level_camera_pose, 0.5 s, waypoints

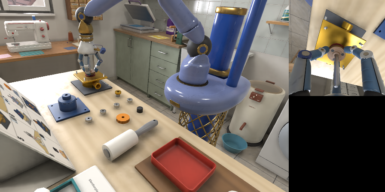R -256 325 831, 0 100 0, -83 0 -56, 44, tips 0 -31 146, 26 15 146, -25 14 146. Base. Camera 410, 3 48 88, 100 -6 0
R436581458500600500417500444044t500500500i500500500m500500500 B500500500

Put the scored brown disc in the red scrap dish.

R436577458500600500417500444028t500510496i487492495m513493495
